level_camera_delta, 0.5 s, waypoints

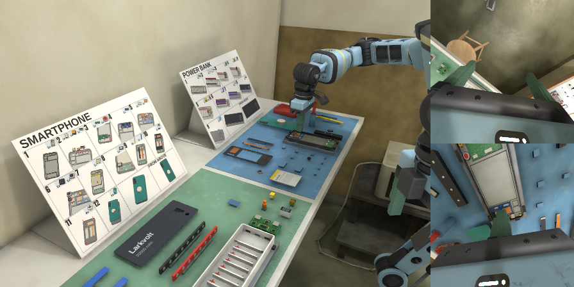R 315 545 1165, 0 100 0, -59 0 -81, 0. L 317 377 417, 0 100 0, 8 0 -100, 110. Base. Camera 1418, 0 46 89, 100 0 0

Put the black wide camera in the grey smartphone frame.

R502498443499566500520 L500500500 B500500500
